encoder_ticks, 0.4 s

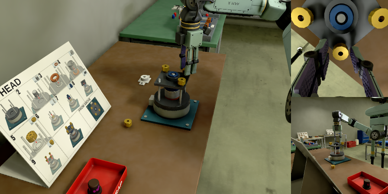R joints 87 113 -72 110 -62 98 163, 604 -184 184, 0 0 -100, 71 -70 0, 37. Torso joints 617. Base. Camera 452 714 643, 27 -79 -55, -95 -32 -1
3037,3331,1228,3299,1337,3161,3904,37,617,0,0,2048

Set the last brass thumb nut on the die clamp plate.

3026,3321,1256,3281,1337,3197,3904,37,617,0,0,2048
